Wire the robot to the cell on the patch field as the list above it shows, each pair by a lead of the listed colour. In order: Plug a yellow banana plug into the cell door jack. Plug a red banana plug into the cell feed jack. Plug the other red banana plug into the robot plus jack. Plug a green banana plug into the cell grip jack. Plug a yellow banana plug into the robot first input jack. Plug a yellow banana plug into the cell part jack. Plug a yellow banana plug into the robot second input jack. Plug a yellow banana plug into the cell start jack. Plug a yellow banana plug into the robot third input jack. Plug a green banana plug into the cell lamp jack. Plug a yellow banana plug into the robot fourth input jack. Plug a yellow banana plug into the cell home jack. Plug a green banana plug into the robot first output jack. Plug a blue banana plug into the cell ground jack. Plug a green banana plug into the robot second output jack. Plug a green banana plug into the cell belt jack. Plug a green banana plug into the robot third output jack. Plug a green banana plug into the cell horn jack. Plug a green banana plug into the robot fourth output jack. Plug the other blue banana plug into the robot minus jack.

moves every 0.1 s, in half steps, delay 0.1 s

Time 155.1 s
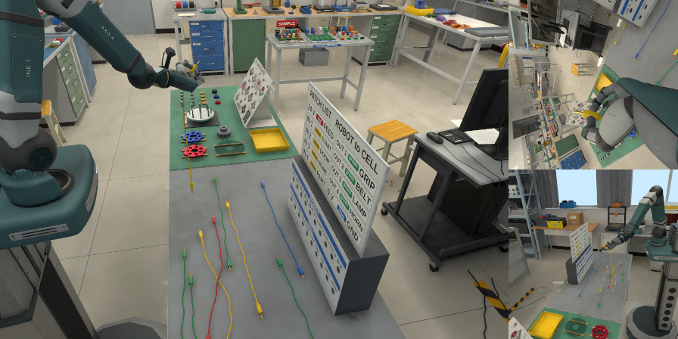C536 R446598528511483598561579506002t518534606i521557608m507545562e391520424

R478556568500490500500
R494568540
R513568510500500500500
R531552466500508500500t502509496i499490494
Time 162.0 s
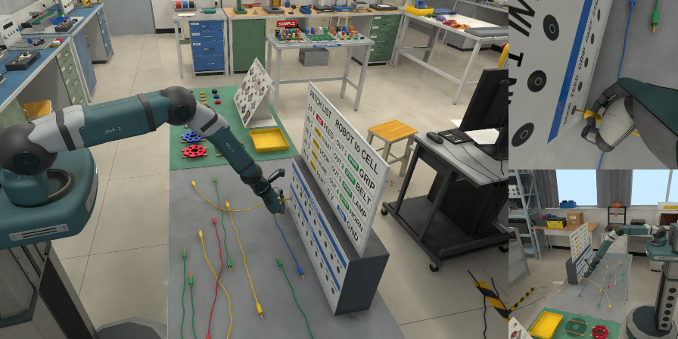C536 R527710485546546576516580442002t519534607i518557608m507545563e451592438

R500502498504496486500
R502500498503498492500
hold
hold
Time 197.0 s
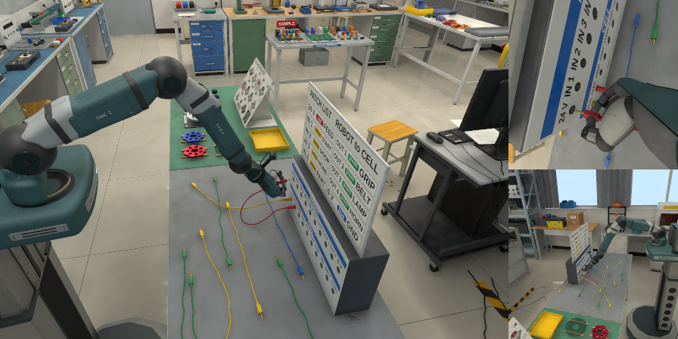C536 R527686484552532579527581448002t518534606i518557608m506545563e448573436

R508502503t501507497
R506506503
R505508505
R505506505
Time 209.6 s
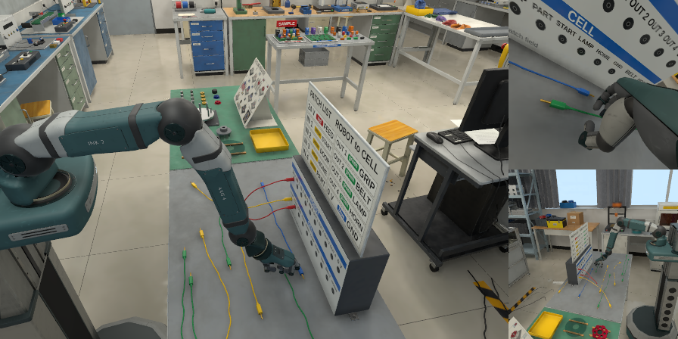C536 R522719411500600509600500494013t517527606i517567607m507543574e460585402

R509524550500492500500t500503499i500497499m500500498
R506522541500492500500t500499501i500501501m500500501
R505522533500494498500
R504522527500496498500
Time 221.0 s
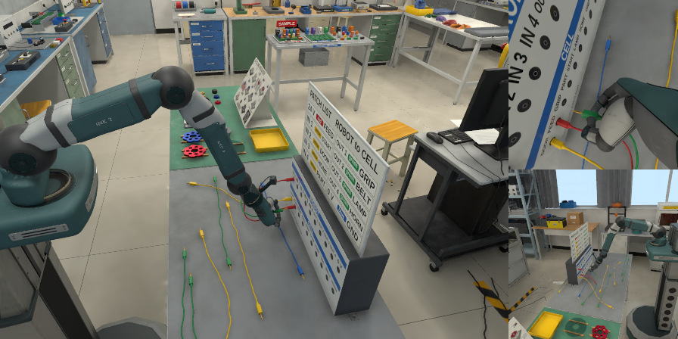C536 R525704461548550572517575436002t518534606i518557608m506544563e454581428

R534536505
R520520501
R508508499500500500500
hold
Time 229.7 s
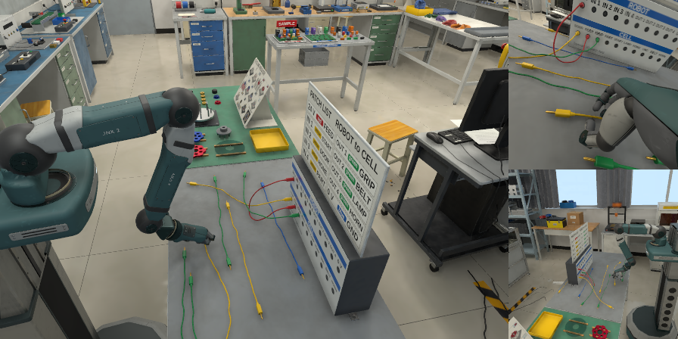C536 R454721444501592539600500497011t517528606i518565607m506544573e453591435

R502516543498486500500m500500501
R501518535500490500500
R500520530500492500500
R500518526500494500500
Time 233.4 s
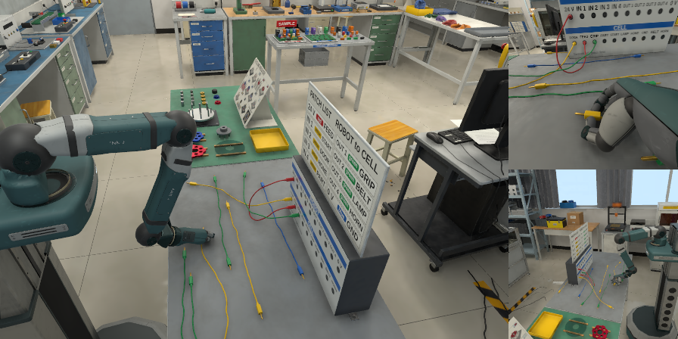C536 R454727455514572568598500480002t518534606i519557608m507543568e449610441

Rt500511495m500500497
R500502500t500511495i501489494m500500497
hold
R500500500
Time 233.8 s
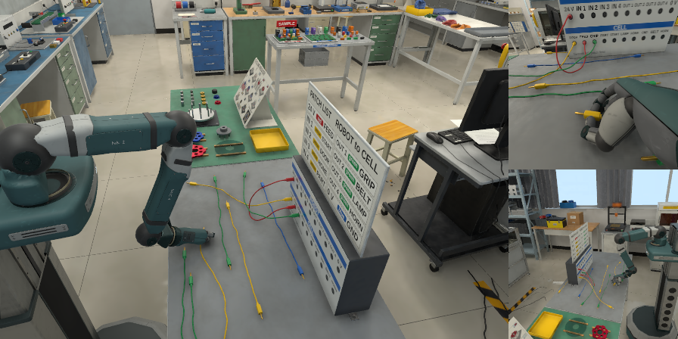C536 R454727455514572568598500480001t518534606i519557608m507544564e449610441

R498492500504502501500m500501499
R500474500508506503500
R500456500514508504500
R500444500516510504500
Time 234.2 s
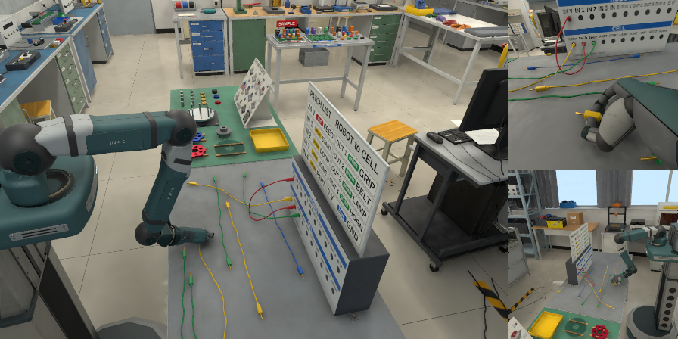C536 R455723456515570570597502478002t518534606i518557608m507544563e449606442

R498448500516510504500
R500458500514508504500
R500474498510506503500
hold
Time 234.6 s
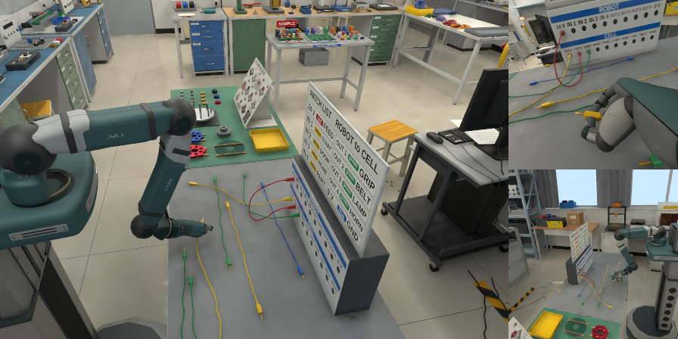C536 R454713456518563576596507472002t518534606i518557608m507544563e449600442

hold
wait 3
R500500500500500500500
hold
hold
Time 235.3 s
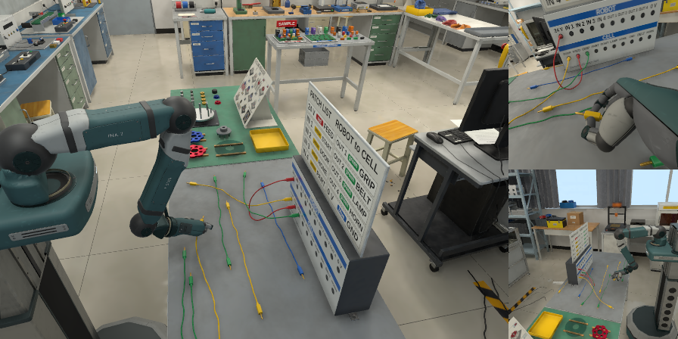C536 R454712455518562576595508471002t518534606i518557608m507544563e449600442

R496480512509504505500
R492456525522508513500
R486430540533512521500
R483414550541514526500
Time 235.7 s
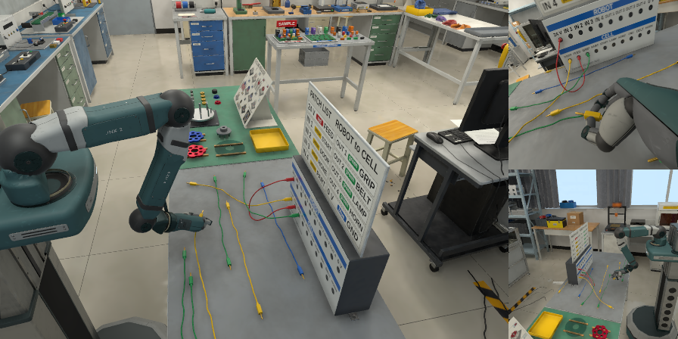C536 R453704460517553583593520468002t518534606i518557608m507544563e447593445

R484402556544516531500
R483398558544516531500
R483394560542512530500
R481390564540510528500
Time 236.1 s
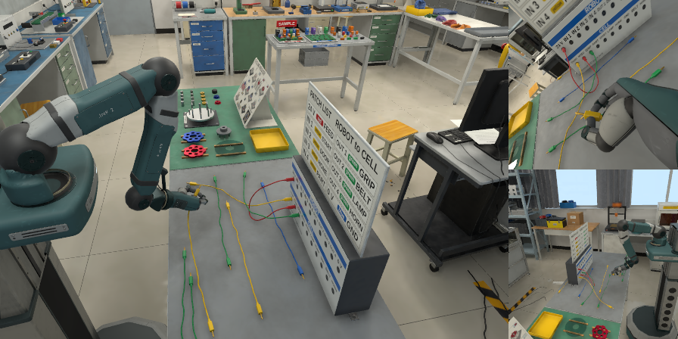C536 R450683472518530594582548469002t518534606i519557608m507544563e437572451

R483386572537506526500
R488388579533502521500
R488388581532500517500
R487390577530498515500
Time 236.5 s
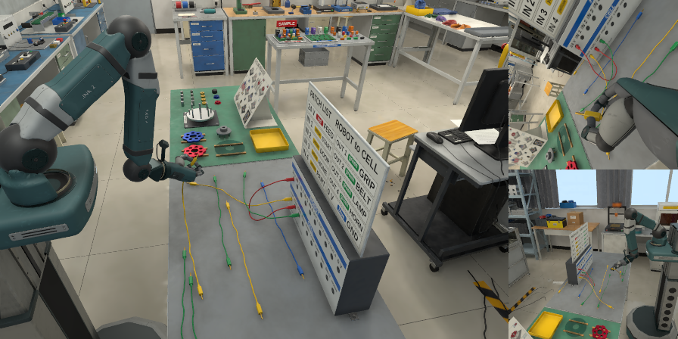C536 R447659487518509598572567481002t518534606i519557608m507544563e421549449

R485390575529498512500
R483388574527496512500
R481392574524496514500
R477400571522494513500
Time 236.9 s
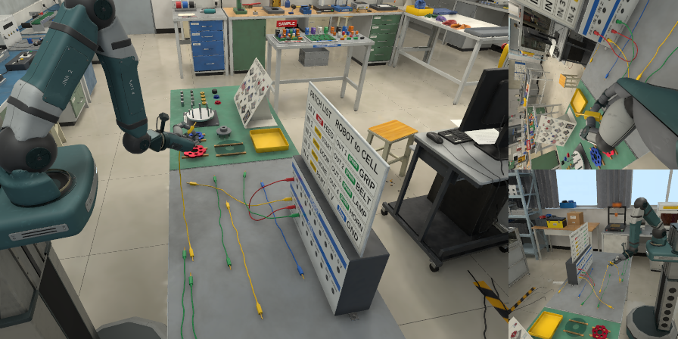C536 R444636502516492598565576495002t518534606i519557608m507544563e406533441

R474416569517492509500
R472430567511490506500
R474444567506490503500
R479450564504490503500
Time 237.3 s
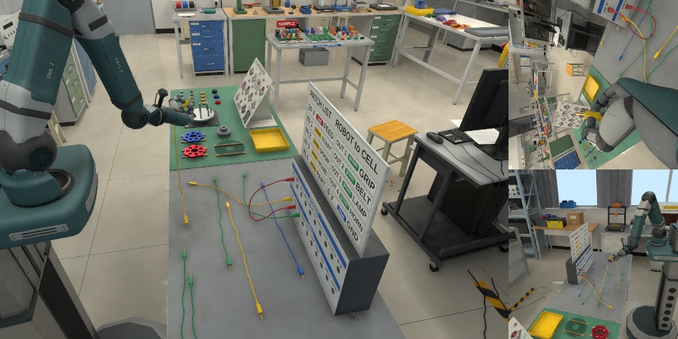C536 R439620516511484598561579506002t518534606i519557608m507544563e397526435

R497458550
R520464529500500500500
R550484489500510500500
R569500454500518500500
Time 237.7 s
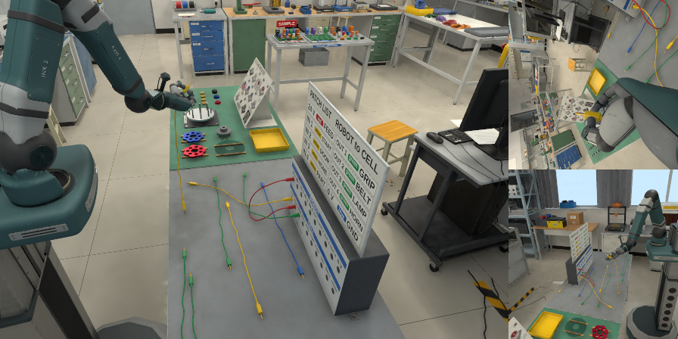C536 R443614522511483598561579506002t518534606i519557608m507544563e396524432

R579510433500522500500
R581510429500522500500
R583512427500524500500
R585516428500524500500
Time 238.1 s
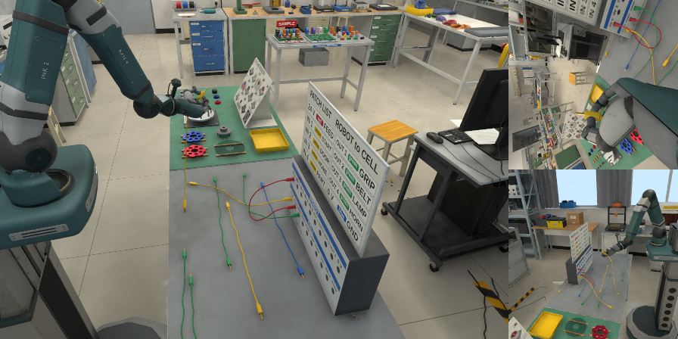C536 R459616508526483595561579497002t518534606i519557608m507544563e401525429

R587518428500524500500
R587520428500524500500
R585520428500524500500
R585520428498524500500
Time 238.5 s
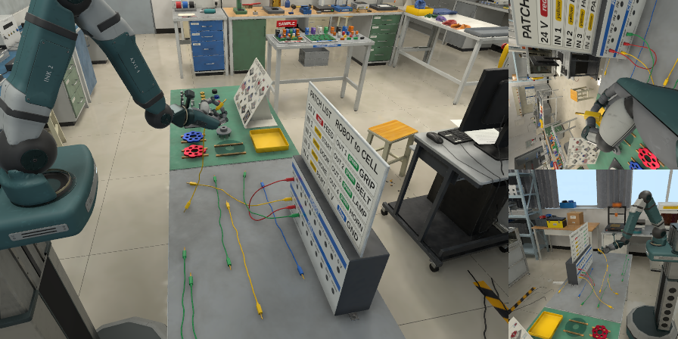C536 R476620494541483590560579488002t518534606i519557608m507544563e409527428

R583528427496522501500
R581544429493522505500
R580566437486518512500
R579584445479516517500
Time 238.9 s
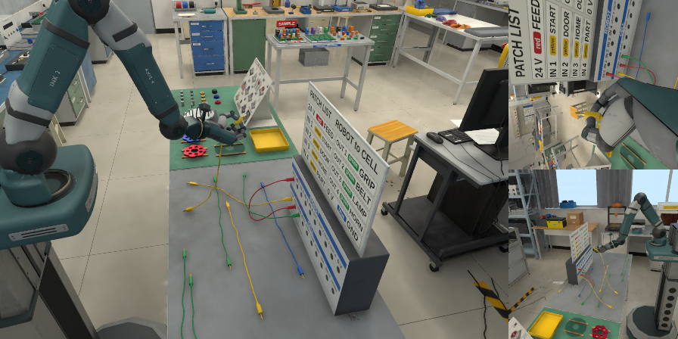C536 R493628481553490584554580475002t518534606i519557608m507544563e418532427

R574594448476514523500
R568600449476512525500
R559604456476508525500
R547610467476504525500
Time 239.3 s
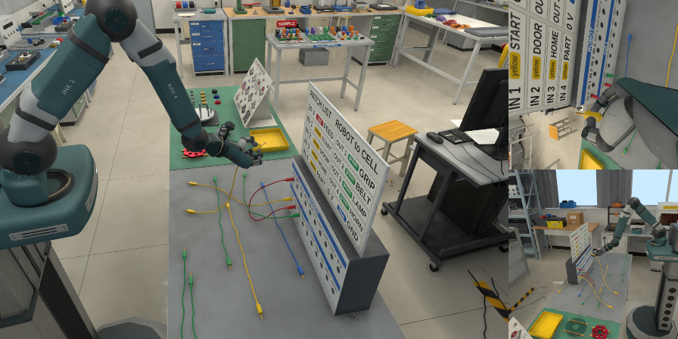C536 R506650472559512580539582459002t518534606i519557608m507544563e430541427

R535616479478500523500
R532618491481498521500
R541608498483498518500
R554592506488498514500
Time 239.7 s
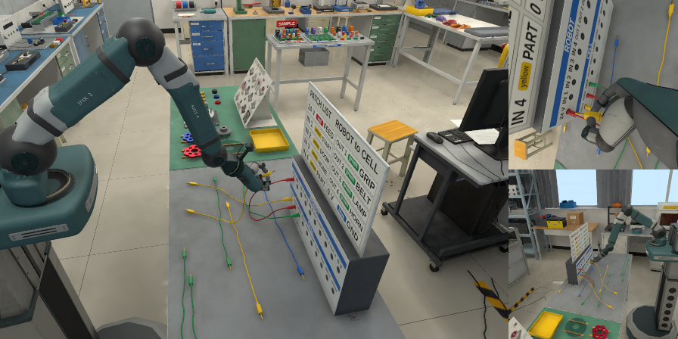C536 R514674470555531577528581448002t518534606i519557608m507544563e442556430

R561566509492500511500
R561544509495502507500
R554526506
R540518504500502502500
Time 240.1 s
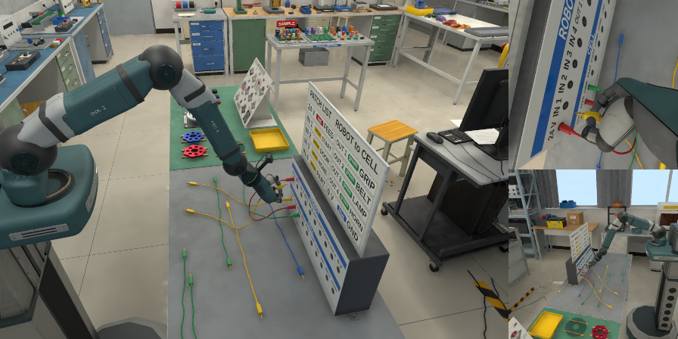C536 R526685472554537576523580444002t518534606i519557608m507544563e448568431

R524508502
R512502498
R507500497
R502500498500500500500
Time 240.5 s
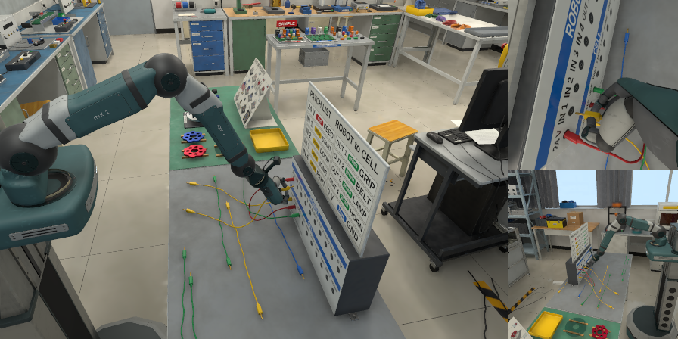C536 R529686473554538575522580444002t518534606i519557608m507544563e449570431

hold
hold
R502500502506506501500t503514493i503487492
R503502505510512501500t503515492i503486492
R505502507510512501500
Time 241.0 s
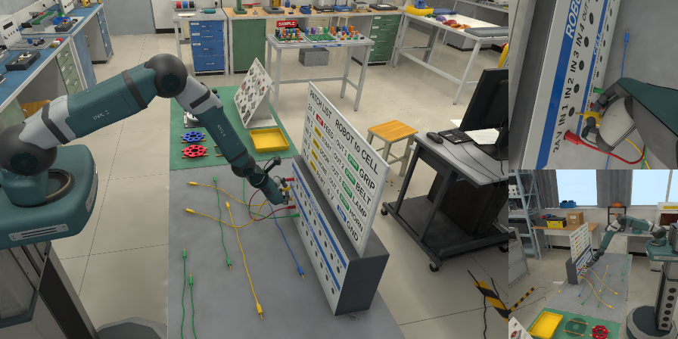C536 R530686473556536574520581445002t518534606i518557608m507544563e449571431

R505502505508508499500
R505502505
R504504503
R504504503
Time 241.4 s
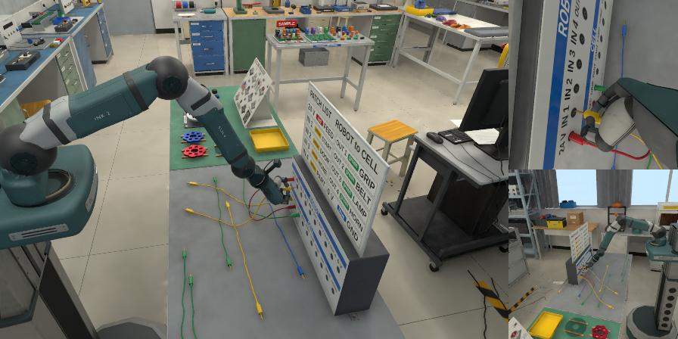C536 R531686474560532573518584449002t519534607i518557608m507544563e449572432

R506506503
R505504505
R505504505500500502500
R504498503497500510500
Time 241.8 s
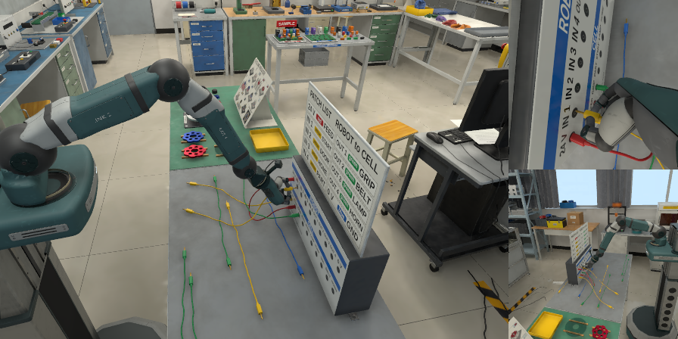C536 R532687475560533573518584448002t519534607i518557608m507544563e450574432

R504494501493500517500
R504490501491500521500
R506488501491500523500
R506488501491502521500
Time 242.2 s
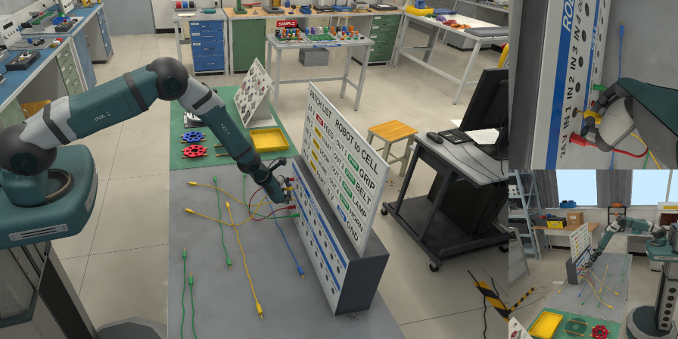C536 R532687475555543571508583444002t519534607i518557608m507544563e449572432

R506490501493502517500
hold
hold
hold
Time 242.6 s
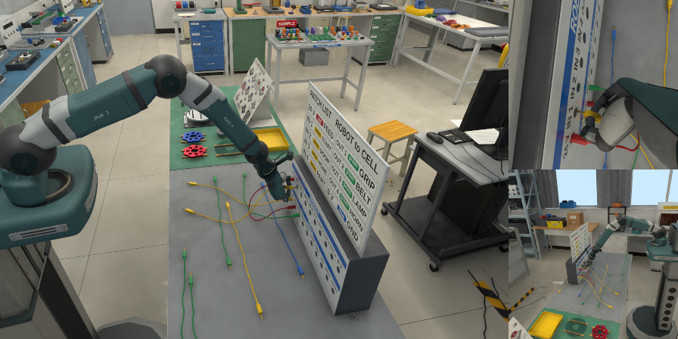C536 R531686475552551569499581441002t519534607i518557608m507544563e449571432

hold
R496500499500498500500
R488500496500498498500
R487502494502492484500
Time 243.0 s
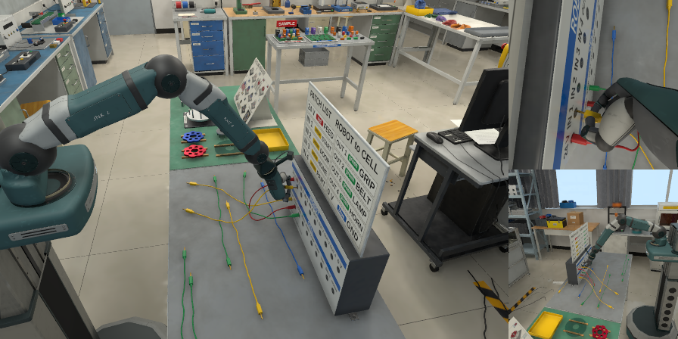C536 R531686474551551569500581441002t519534607i518557608m507544563e449570432

R489502494505486468500
R495502495506484458500
R501500496506486460500t500515491m500501500
R502498498504492474500
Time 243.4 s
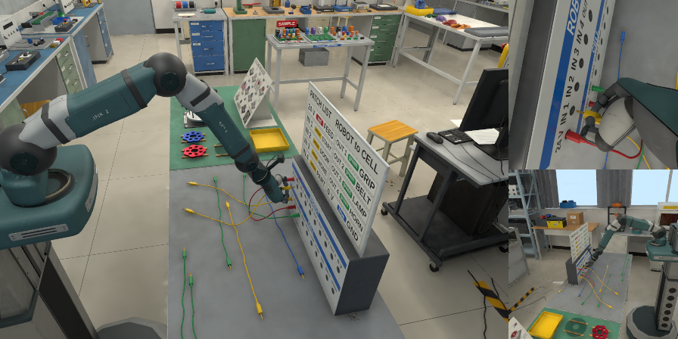C536 R530686474554537575523580444002t519534607i518557608m507545563e449571431

hold
hold
R500500500500500500500
hold
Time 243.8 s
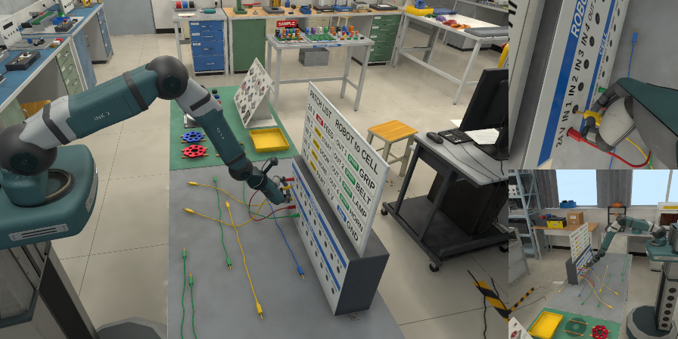C536 R530685474555532577530578446002t518534607i518557608m507545563e449572431

R502502498503504505500
R502502498505508509500
R502502500505508509500
R504500503503506507500
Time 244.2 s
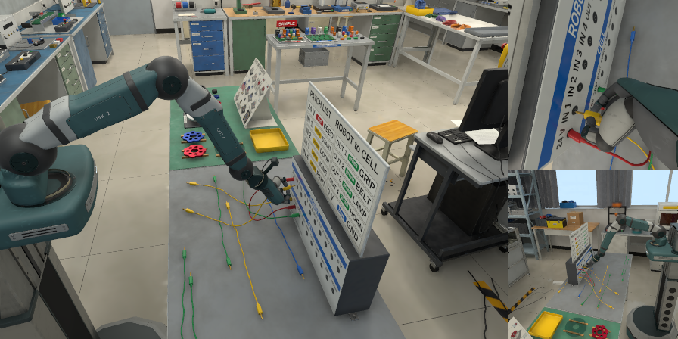C536 R530686473557532576526580446002t518534607i518557608m507545563e449572432

R504502503501504504500
R504504503
R506506503
R506506503
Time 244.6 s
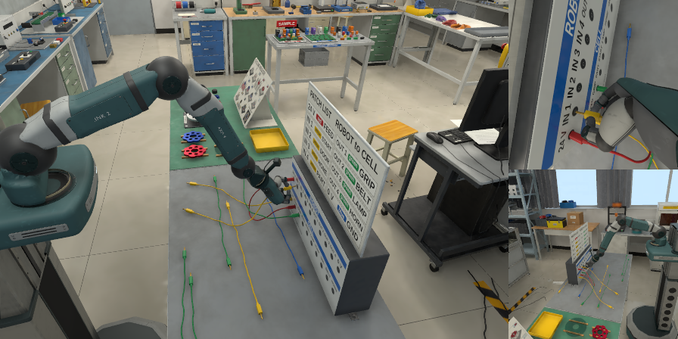C536 R531686474557533575522582447002t518534607i518557608m507545563e450573432

R506506503
R504506503
R504502503497500506500
R504496501494500513500
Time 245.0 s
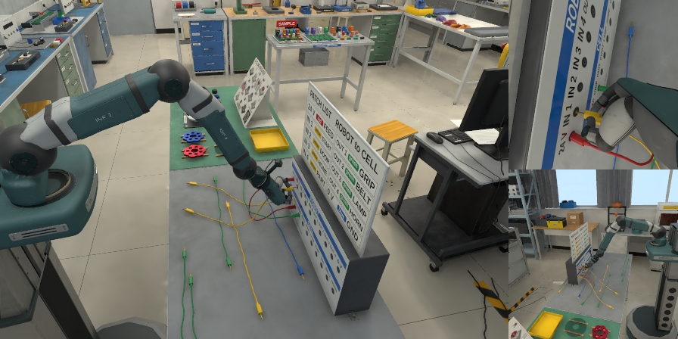C536 R532688475557533575522582447002t518534607i518557608m507545563e450574432

R504492501491500517500
R502492500491500517500
R504492501494500515500
R504492501494500511500
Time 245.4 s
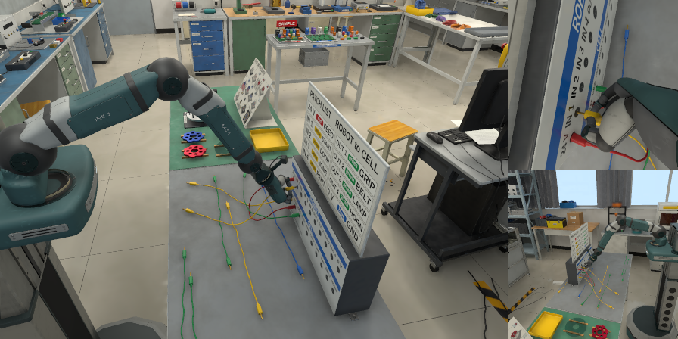C536 R532687475553543573513581443002t518534607i518557609m507545563e449572432

R502494500497500508500
hold
hold
hold
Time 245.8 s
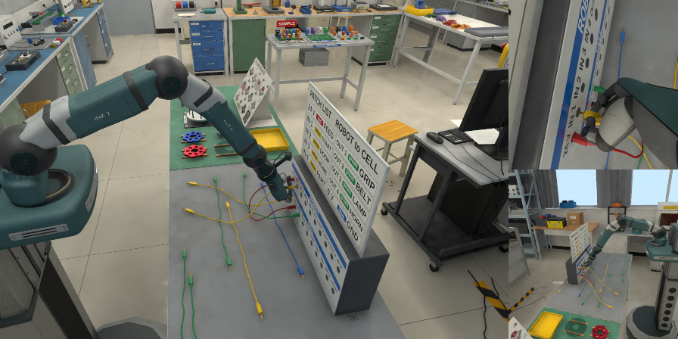C536 R533686475551547572509580441002t518534607i518557608m507545563e449572432

R508498501500500498500t501517490i504484489
R514496502i504483489
R518496503
R516498502
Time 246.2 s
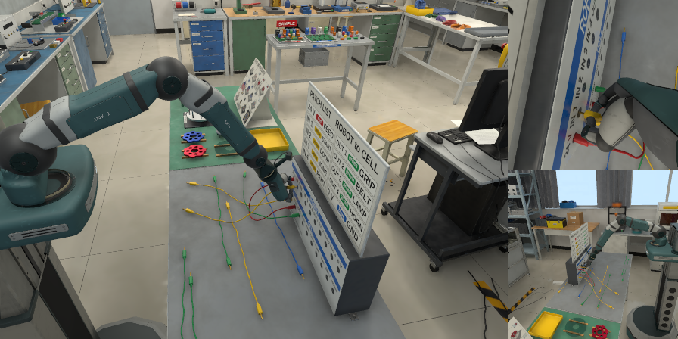C536 R534686475551547572510580441002t518534607i518557608m507545563e450573432

R516496504
R516494504
R516494504
R516494502
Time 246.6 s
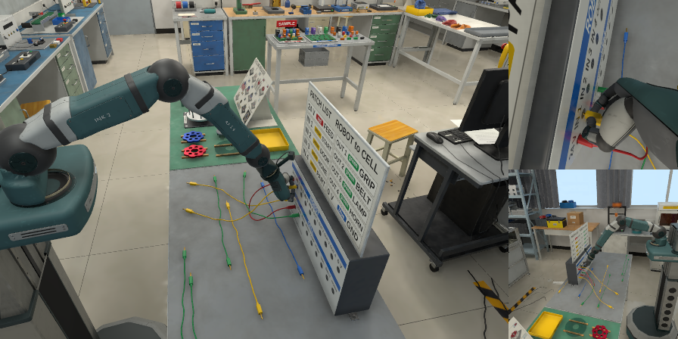C536 R535686475551547572509580441002t516534606i518557609m507545563e450574432

R516496502
R514498502
R512498504
R509498505
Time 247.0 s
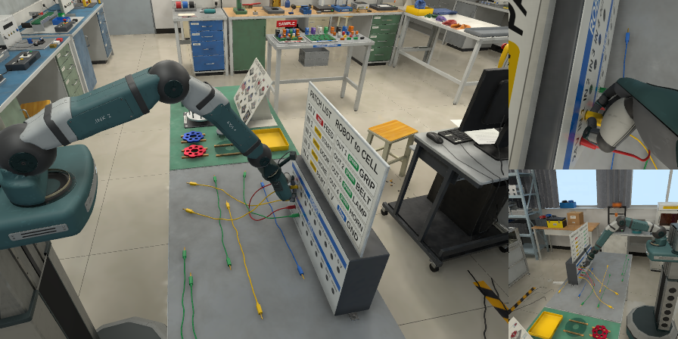C536 R537686475552547572509580441002t516534606i518557609m507545563e450574432

R511496506
R510494503
R504494501
R498496500
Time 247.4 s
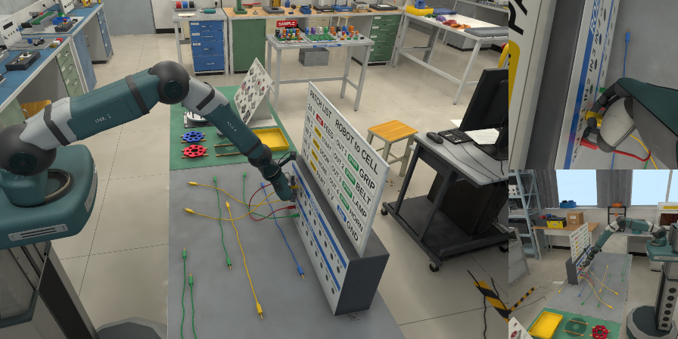C536 R537686475551547572509580441002t516534606i518557609m507545563e450574432

hold
hold
Rt503513493i503486491
Rt501505498i501495497
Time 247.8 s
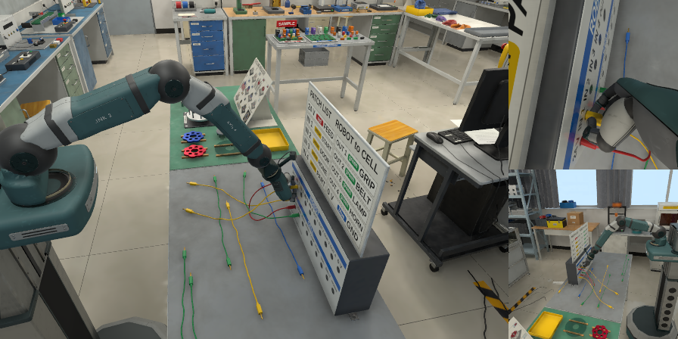C536 R536686475552547572510580441002t516534607i518557609m507545563e450574432

R500498498t500499500i500501500
Rt500496501i500503500
Rt500494502i500505500
Rt500491500i499511499m500499505
Rt501495499i499510498m500498507
R498500500i499505499m500498507
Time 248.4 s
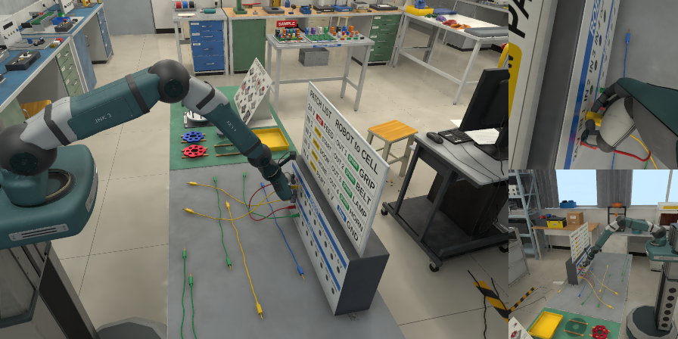C536 R537685475552547572510580441013t516527607i518566609m507545565e450574431

R496498499m500500506
R483484491501500496500m500500505
R464470483501498492500i500499500
R440462479497490490500
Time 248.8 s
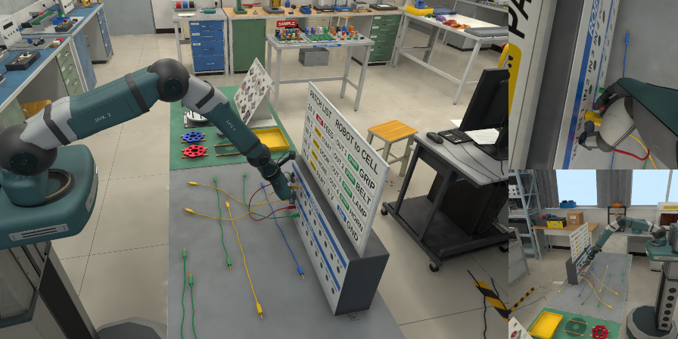C536 R534684474552545572511580441015t517526606i517568608m507544573e449569431

R420464482492480489500
R399474485486468488500
R387482485480460485500
R385488487476454484500
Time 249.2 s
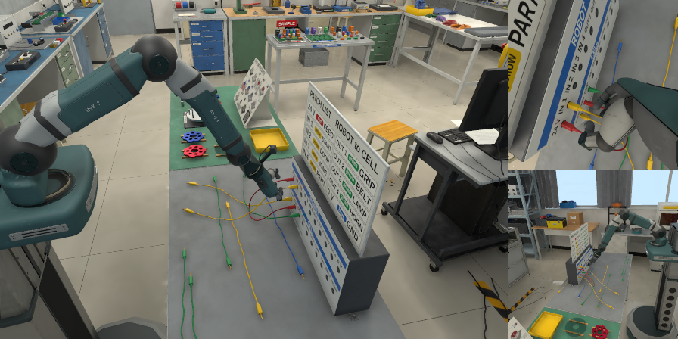C536 R517677470544547577528574439014t517526606i517568608m507543574e442555429

R393492488474452482500
R412498495475452480500
R429502502475452478500
R443504506473452478500
